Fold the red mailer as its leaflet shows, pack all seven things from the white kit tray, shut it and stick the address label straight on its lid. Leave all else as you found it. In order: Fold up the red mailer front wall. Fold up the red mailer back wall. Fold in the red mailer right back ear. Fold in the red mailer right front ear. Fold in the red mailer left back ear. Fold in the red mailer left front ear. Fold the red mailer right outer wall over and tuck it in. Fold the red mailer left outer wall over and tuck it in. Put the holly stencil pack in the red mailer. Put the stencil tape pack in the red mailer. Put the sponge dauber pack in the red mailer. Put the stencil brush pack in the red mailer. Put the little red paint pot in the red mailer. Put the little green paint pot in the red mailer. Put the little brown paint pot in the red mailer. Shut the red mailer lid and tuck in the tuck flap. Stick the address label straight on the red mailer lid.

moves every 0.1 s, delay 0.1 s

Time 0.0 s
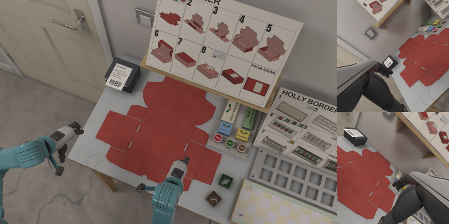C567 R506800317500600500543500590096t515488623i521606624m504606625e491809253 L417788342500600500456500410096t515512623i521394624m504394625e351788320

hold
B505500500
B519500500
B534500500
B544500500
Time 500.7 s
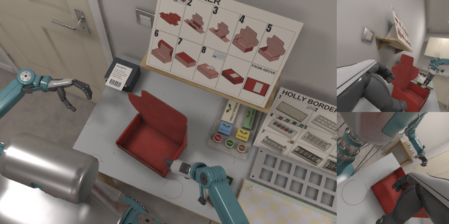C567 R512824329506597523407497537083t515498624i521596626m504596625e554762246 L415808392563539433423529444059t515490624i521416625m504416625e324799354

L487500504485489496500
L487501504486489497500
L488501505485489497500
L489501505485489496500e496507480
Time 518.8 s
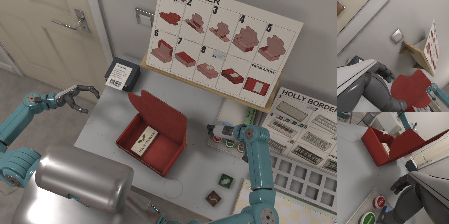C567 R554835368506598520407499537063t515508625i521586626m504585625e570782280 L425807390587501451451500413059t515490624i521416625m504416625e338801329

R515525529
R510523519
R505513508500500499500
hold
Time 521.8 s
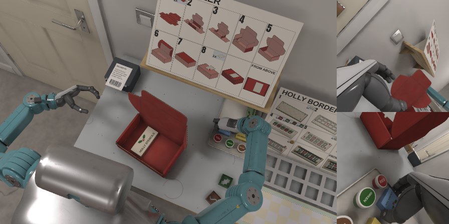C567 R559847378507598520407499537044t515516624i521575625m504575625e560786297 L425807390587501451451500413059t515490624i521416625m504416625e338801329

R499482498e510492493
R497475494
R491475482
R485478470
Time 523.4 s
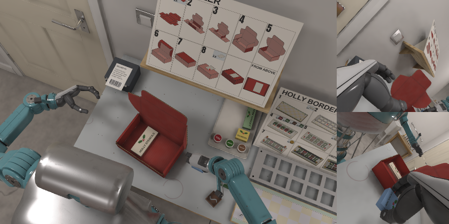C567 R527828335510598519411500545044t515516624i521575625m504575625e575774253 L425807390587501451451500413059t515490624i521416625m504416625e338801329

R463500511500503501500
R460500517500503500500t500521496i500487498
R458500519500503500500
R457500520500503500500
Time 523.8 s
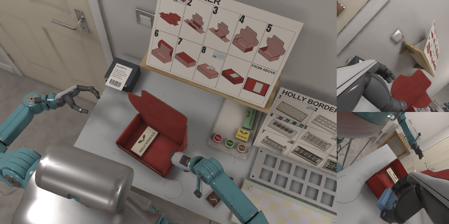C567 R511828337510598519413499549044t515516624i521575625m504575625e573782262 L425807390587501451451500413059t515490624i521416625m504416625e338801329

R459500520500503500500e480523544
R461500522500503500500
R464500529
R467501538500501501500
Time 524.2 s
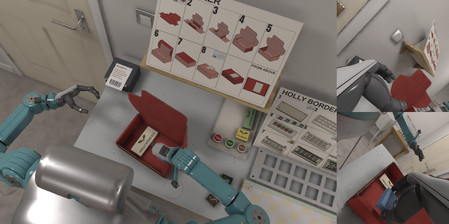C567 R494828346511598518415500553044t514516624i521574625m504575625e564793281 L425807390587501451451500413059t515490624i521416625m504416625e338801329

R472503544500501501500
R477504546501501500500
R484505539501501500500
R490509528501501500500
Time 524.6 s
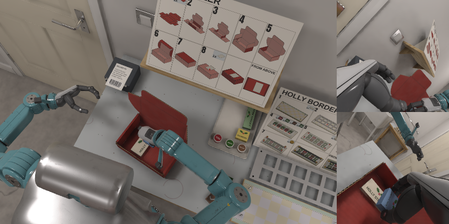C567 R481829363511598517416499555044t514516624i521574625m504575625e551797299 L425807390587501451451500413059t515490624i521416625m504416625e338801329

R497523517501501500500
R501535508
R501532502
R500520499
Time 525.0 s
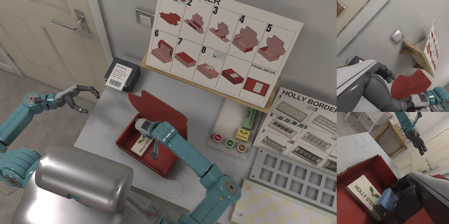C567 R479838372511598517417499556044t514516624i521574625m504575625e546799302 L425807390587501451451500413059t515490624i521416625m504416625e338801329

R500511499
R500507500
R500504500
hold
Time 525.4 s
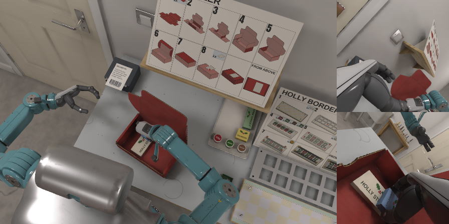C567 R479844372511598518417499556044t514516624i521574625m504575625e545802301 L425807390587501451451500413059t515490624i521416625m504416625e338801329

hold
Rt501510499i500494499m500496499
Rt501500500i500500501m500499500
Rt500499500i500501500m500501500
Rt500499500i500502500m500502500
Rt500499500i500502499m500503500
Rt500498500i500503500m500503500
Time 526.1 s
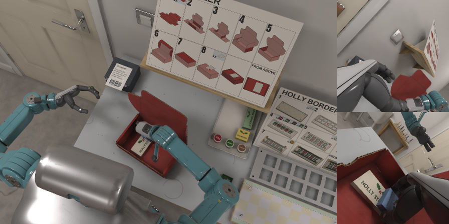C567 R479844372511598518417499556048t514513624i521576626m503576625e545802300 L425807390587501451451500413059t515490624i521416625m504416625e338801329

Rt500493500i500509500m500508500
Rt501495500i500508500
Rt501497500
Rt501500500m501502500
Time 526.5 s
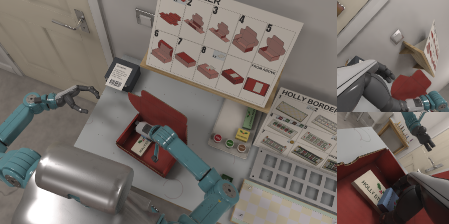C567 R479845372511598518417499556060t514508624i521584626m503583625e545802300 L425807390587501451451500413059t515490624i521416625m504416625e338801329

R500490499
R500472499
R502463489500499499500
R506467471501498499500
